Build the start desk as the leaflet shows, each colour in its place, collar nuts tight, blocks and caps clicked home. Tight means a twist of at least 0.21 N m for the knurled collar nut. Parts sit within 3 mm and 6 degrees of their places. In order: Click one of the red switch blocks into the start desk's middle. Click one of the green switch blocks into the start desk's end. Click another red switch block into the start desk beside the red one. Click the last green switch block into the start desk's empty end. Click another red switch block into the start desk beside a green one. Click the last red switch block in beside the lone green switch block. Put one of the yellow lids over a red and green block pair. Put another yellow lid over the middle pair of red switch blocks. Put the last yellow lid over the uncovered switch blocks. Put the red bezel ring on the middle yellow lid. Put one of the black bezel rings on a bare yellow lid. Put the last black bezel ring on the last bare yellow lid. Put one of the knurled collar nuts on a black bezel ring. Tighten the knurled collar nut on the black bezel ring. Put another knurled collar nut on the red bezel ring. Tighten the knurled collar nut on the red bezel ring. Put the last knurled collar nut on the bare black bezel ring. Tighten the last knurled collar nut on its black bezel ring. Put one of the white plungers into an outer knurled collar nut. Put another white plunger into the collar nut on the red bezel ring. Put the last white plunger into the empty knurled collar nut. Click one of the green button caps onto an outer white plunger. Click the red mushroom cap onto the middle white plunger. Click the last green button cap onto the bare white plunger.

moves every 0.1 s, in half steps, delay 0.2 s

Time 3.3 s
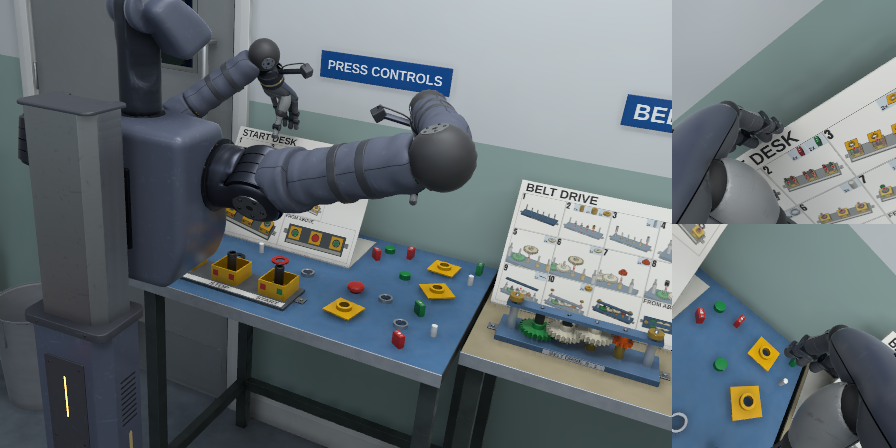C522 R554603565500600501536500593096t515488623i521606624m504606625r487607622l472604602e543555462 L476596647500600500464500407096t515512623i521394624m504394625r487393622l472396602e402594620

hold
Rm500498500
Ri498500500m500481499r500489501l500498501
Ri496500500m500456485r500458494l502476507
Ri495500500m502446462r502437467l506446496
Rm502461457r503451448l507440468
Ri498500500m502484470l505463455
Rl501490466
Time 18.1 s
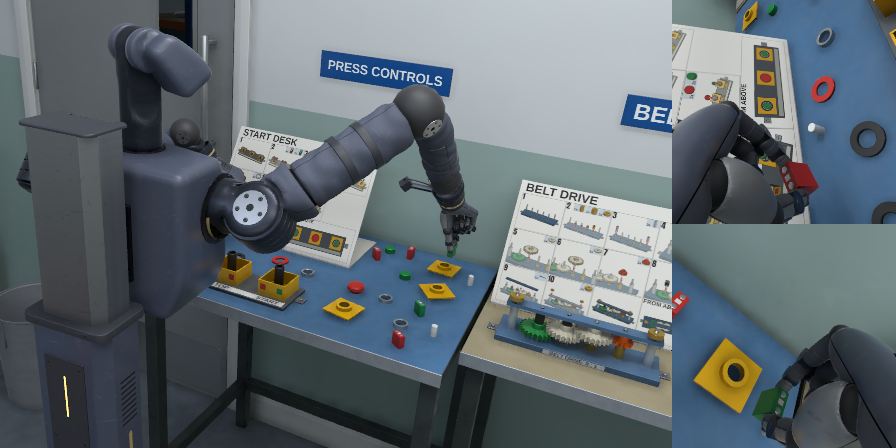C522 R583647600514599494547499588010t515530624i515564625m506545563r490543556l478542551e541553524 L445644623502597523400501509010t518471624i516437625m506455562r490458556l478459551e353637615

R428496435e529518391 L497492460500468500500
R432496441e527526399 L496492461500470500500
R438496447 L495494466500470500500
R448498457 L495494475500476500500
R461498468 L496496482500484500500
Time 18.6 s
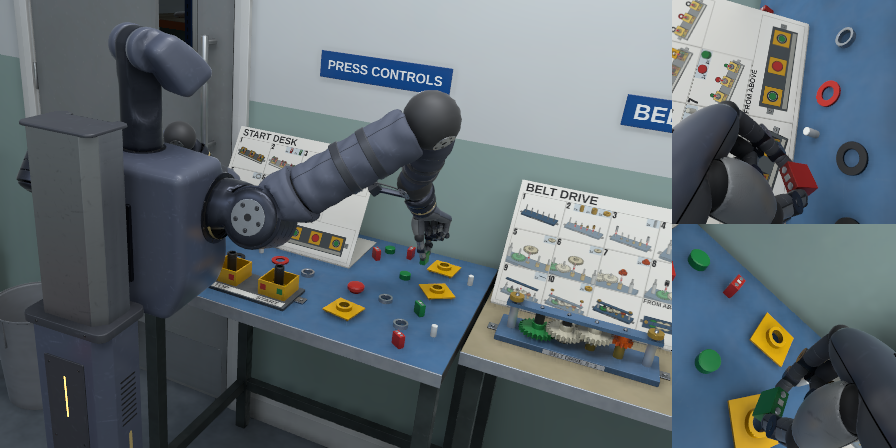C522 R564646583513599495547498588010t515530624i515564625m506545563r490543556l478542551e543551501 L444642612496597522402501478010t517471624i516437625m506455562r490458556l478459551e357638615

R478498482 L499498488500492500500
hold
hold
L499500502499500502500
hold
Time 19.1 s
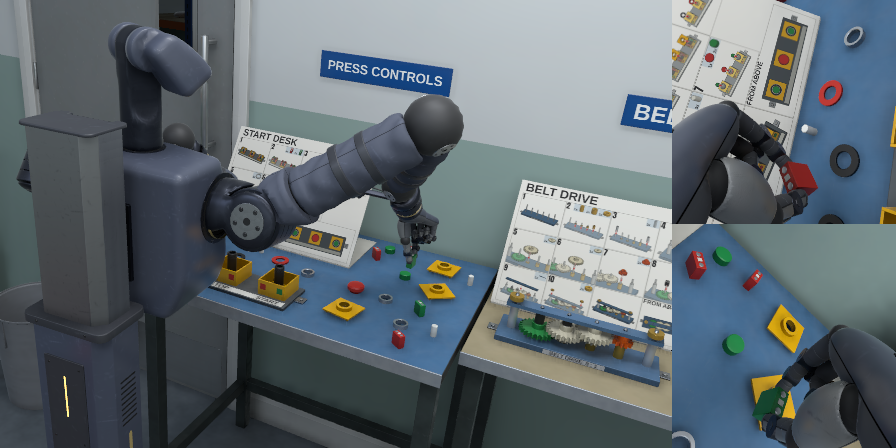C522 R557645577513599494547499588010t515530624i515564625m506545563r490543556l478542551e543551493 L443641609494597522405501468010t517471624i516437625m506455562r490458556l478459551e362638616

hold
hold
R500498500
R500494500 L500502500
R500490500e500490500 Le496496495
R500486500e502486501 Le492494494
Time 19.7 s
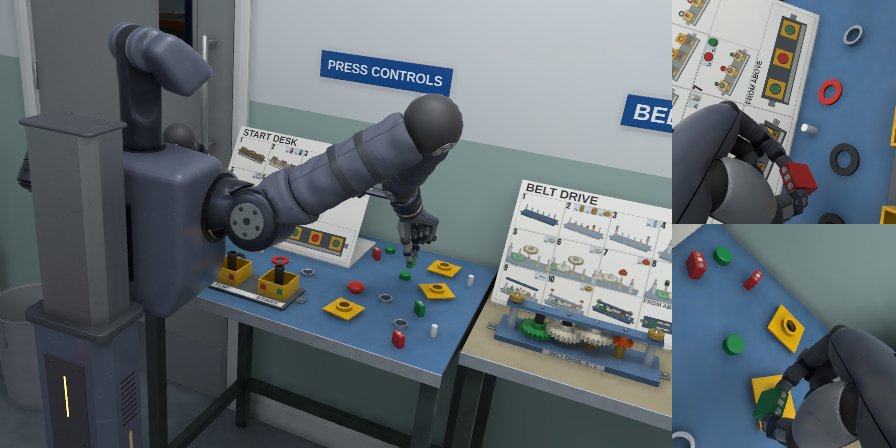C522 R557645577513599494547499588010t515530624i515564625m506545563r490543556l478542551e543551493 L443641609493597521405500467010t517471624i516437625m506455562r490458556l478459551e362637616

R500482500e502482501 Lt501466485i506533484e489492492
R500480500e500480500 Le489490492
R500476500e500476500 Le487488491
R498472499e500472500 Le486488488
R498468499e500468500 Le484486487
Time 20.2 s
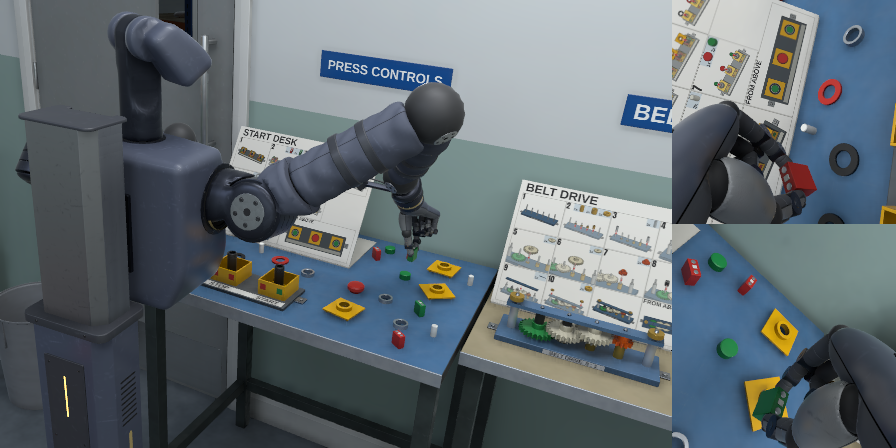C522 R557640577513599494547499588010t515530624i515564625m506545563r490543556l478542551e543546493 L443642609493597521405500468010t515471624i516436625m506455562r490458556l478459551e360635615

R500466500e500466500 Le482484486
R500464500e500464500 Le482482483
R500462500e500462500 Le482478483
R500460500e500460500 Le482476483
R500458500e500458500 Lt506467486e482476483
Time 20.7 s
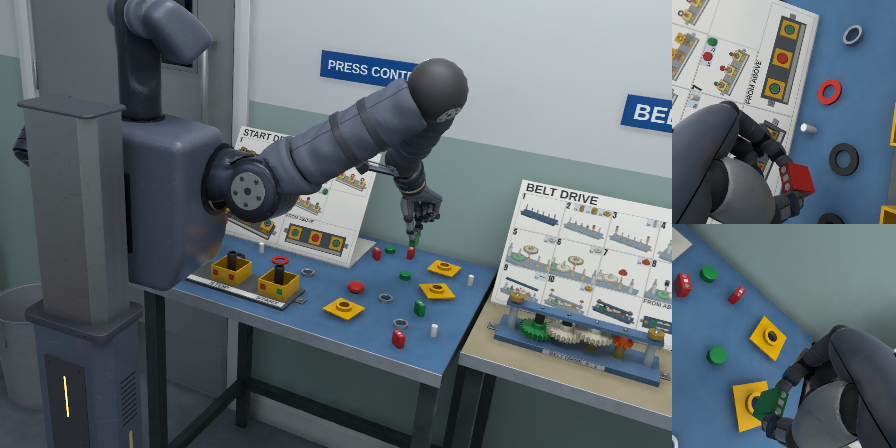C522 R557631577513599494547499588010t515530624i515564625m506545563r490543556l478542551e543537493 L443642609493597521405500468010t513470624i516436625m506455562r490458556l478459551e356631611

R500456500e498458499 Le483476482
R500456500e498458499 Le483476482
R500456500e498456499 Le484474483
R500454500e498456499 Le484472483
R500454500e498456499 Le484472483
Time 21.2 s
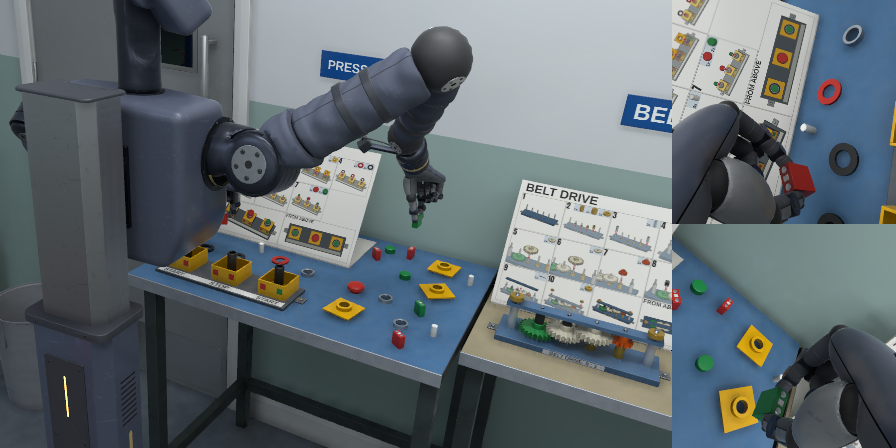C522 R557619577513599494547499588010t515530624i515564625m506545563r490543556l478542551e542526493 L443642609493597521405500468010t514471624i516437625m506455562r490458556l478459551e352624606

R498456499e498456499 Le486472484
R498458499e498456499 Le486472484
R500458500e500458500 Lt507466486e488472484
R500460500e500460500 Le488470484
R500462500e502462501 Le490470485
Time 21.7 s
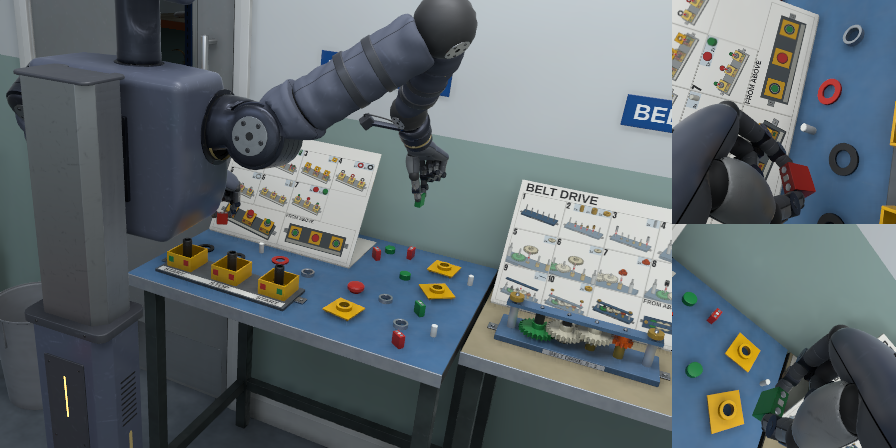C522 R557607577513599494547499588010t515530624i515564625m506545563r490543556l478542551e542514493 L443642609493597521405500468010t514471624i516437625m506455562r490458556l478459551e348617602

R500464500e503464499 Le490470485
R500468500e504466500 Le491472484
R500470500e504468502 Le493474487
R500472500e502472501 Le494478490
R500476500e500476500 Le495482493
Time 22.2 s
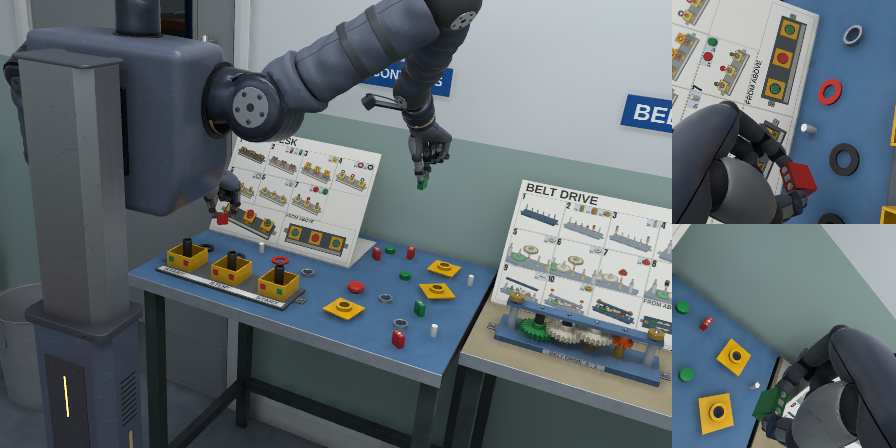C522 R557597577513599494547499588010t515530624i515564625m506545563r490543556l478542551e543503493 L443642609493597521405500468010t516471624i516437625m506455562r490458556l478459551e345608598

R500480500t503536484i507464482e500480500 L500498500e497484494
R498484499
R498486499e498488499 L500498500e497490496
R500490500
hold
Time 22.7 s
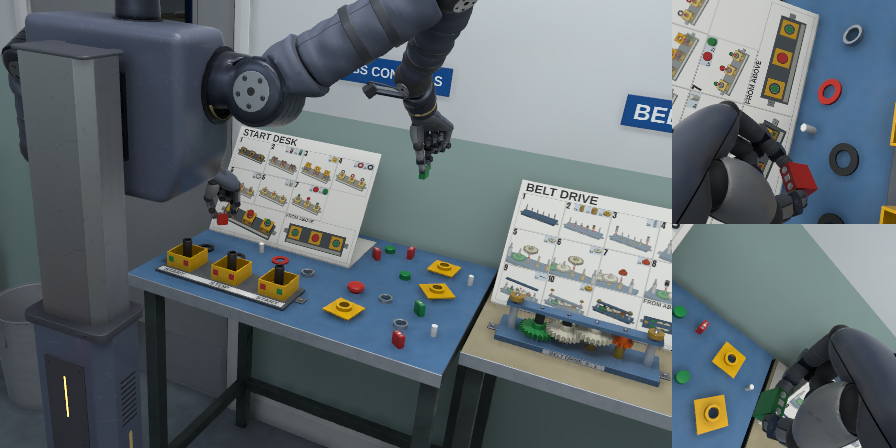C522 R557591577513599494547499588010t515530624i515563625m506545563r490543556l478542551e543497493 L443642609493597521405500468010t516471624i516437625m506455562r490458556l478459551e345604596

hold
R500498500
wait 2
L499498497500498500500
L500500491500492500500
L504502484500486500500
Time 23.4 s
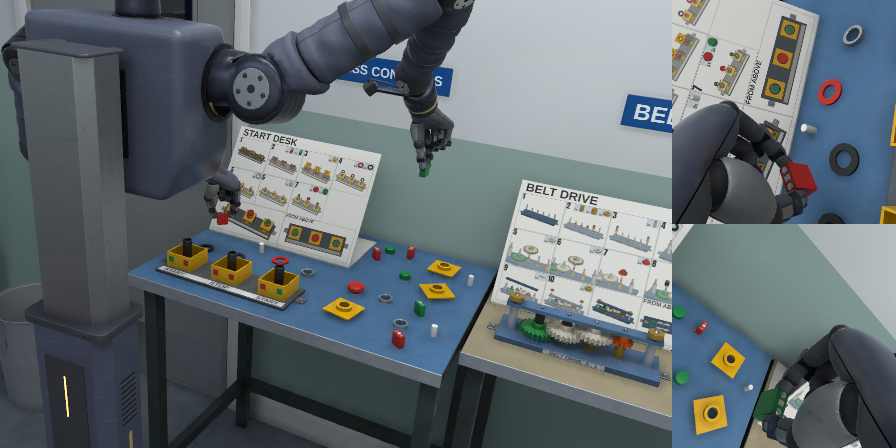C522 R557590577513599494547499588010t515530624i515563625m506545563r490543556l478542551e543496493 L443642609493597521405500468010t516471624i516437625m506455562r490458556l478459551e344603596

L505502473502476501500t503466485
L507502465502470501500
L507502461502466501500
L508504459502464501500
L510504460501464503500
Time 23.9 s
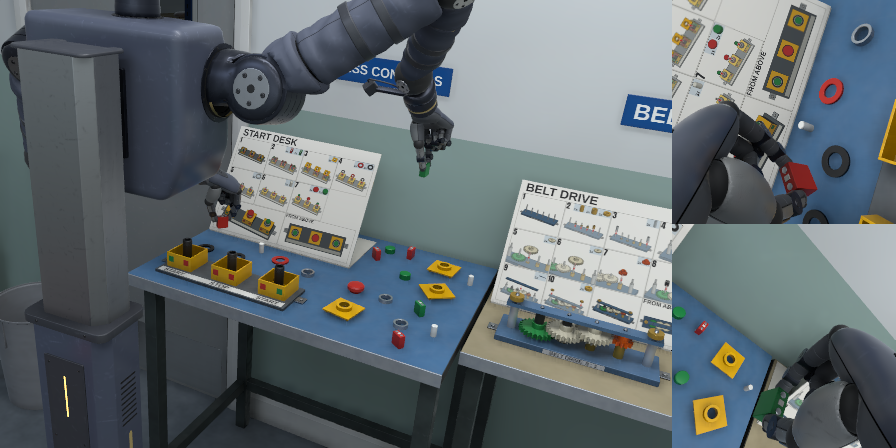C522 R557590577513599494547499588010t515530624i515563625m506545563r490543556l478542551e543496493 L444642603489597520412501452010t516471624i516437625m506455562r490458556l478459551e349609591

L509504462501464503500
L508504459502464501500
L507504461502464501500
L506506463501466503500e545516463
L506508467501470503500
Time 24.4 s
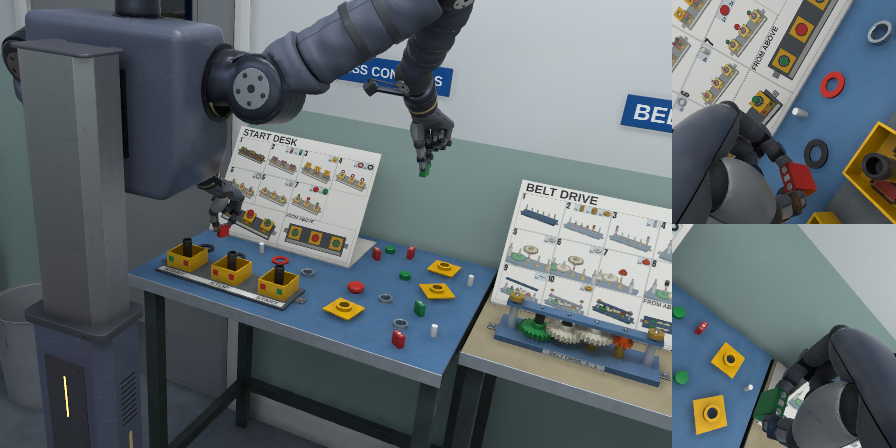C522 R557590577513599494547499588010t515530624i515563625m506545563r490543556l478542551e543496493 L446643592482597516434501425010t515471624i516437625m506455562r490458556l478459551e363619579

L506518476500480500500
L504526484500488500500
L504530488500494500500
L503534490500498500500
L501528494
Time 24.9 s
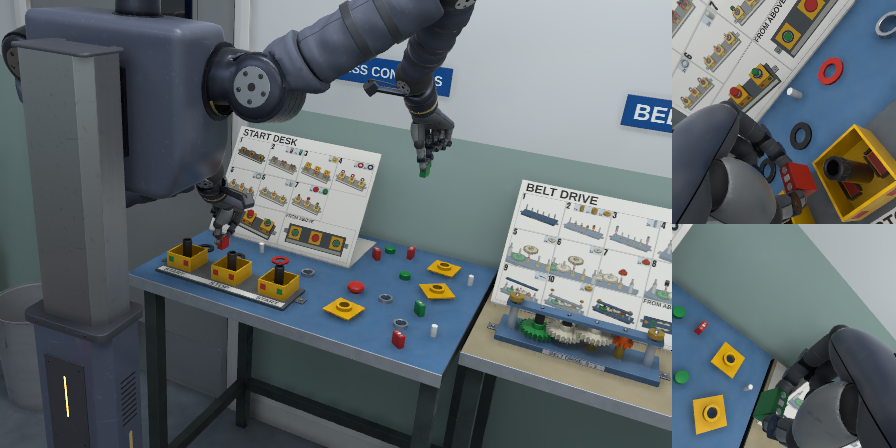C522 R557590577513599494547499588010t515530624i515563625m506545563r490543556l478542551e543496493 L448647584478597512454500411010t515471624i516437625m506455562r490458556l478459551e371622571

L502520496
L501512498
hold
hold
hold
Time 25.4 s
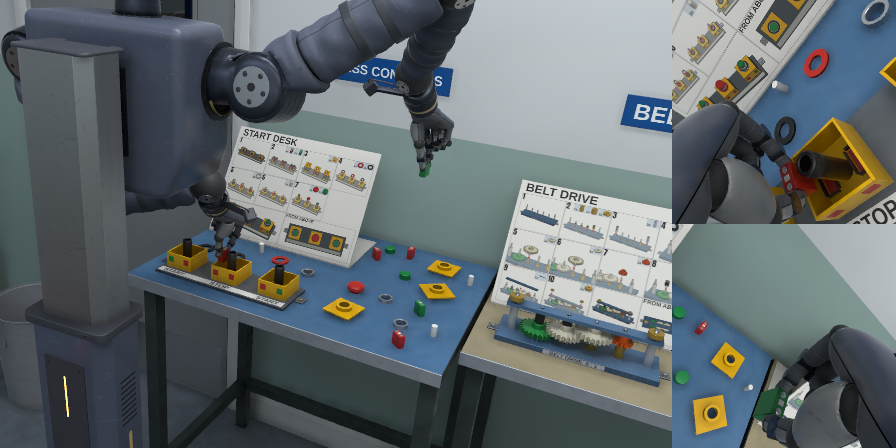C522 R557590577513599494547499588010t515530624i515563625m506545563r490543556l478542551e543496493 L449654582478597512455500411010t515471624i516437625m506455562r490458556l478459551e370623568

L500504500500498500500
L499510502501496498500
L500514500502496496500
L500518500501496498500
L500520500501496498500
L500518500501496498500
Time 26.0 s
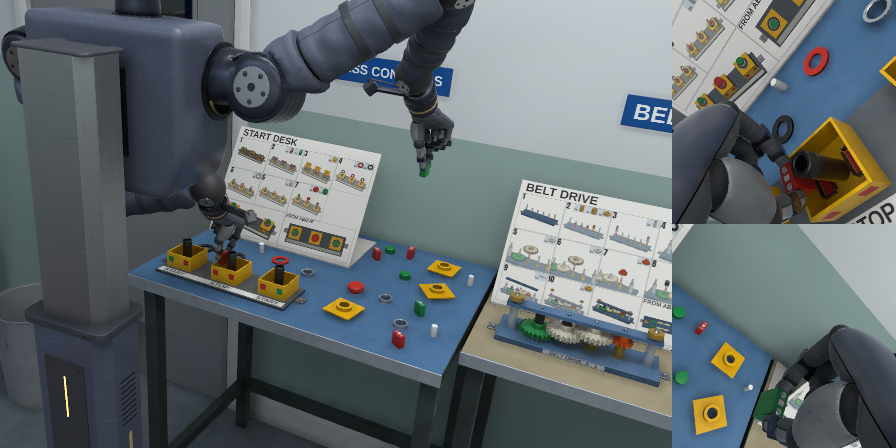C522 R557590577513599494547499588010t515530624i515563625m506545563r490543556l478542551e543496493 L449656582479597512457501410010t515471624i516437625m506455562r490458556l478459551e369623567

L498514499
L500510500
hold
hold
hold
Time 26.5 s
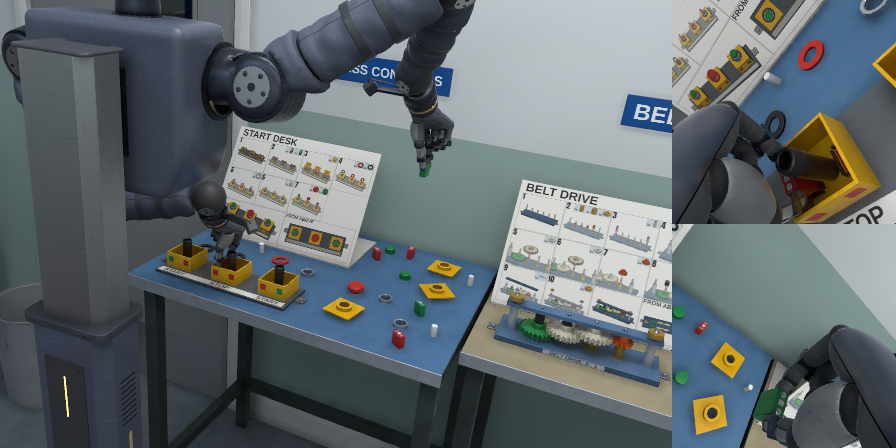C522 R557590577513599494547499588010t515530624i515563625m506545563r490543556l478542551e543496493 L449660582479597512459502409010t515471624i516437625m506455562r490458556l478459551e369624566

L499500497
L499502497e499500506
L501502498501502498500
L500504500
L500504500500500500500
L500504500
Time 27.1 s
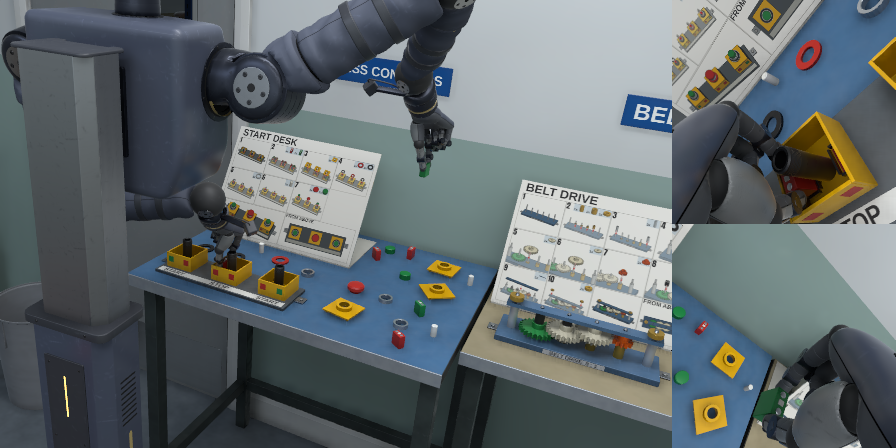C522 R557590577513599494547499588010t515530624i515563625m506545563r490543556l478542551e543496493 L449661582480597512458503409010t515471624i516437625m506455562r490458556l478459551e369624566

L500502500
Lt505466485
hold
hold
L500502500
